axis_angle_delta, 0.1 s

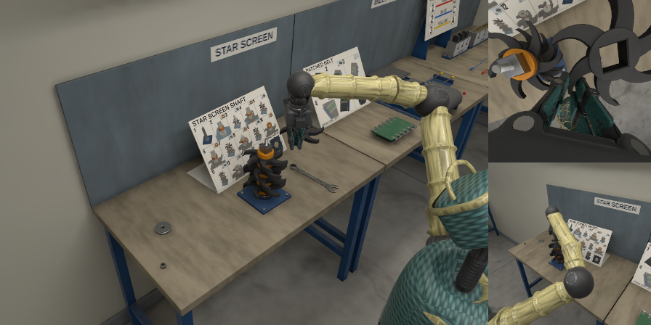R 644 -335 255, 4 -9 -99, -82 -58 2, 14. Base. Camera 212 806 1062, 39 -70 -60, -87 -49 0

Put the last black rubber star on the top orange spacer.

position: 2.3 4.1 3.0; rotation: -0.79 -0.50 0.36 1.3; gripper: 0.0
base: 0.0 0.0 0.0
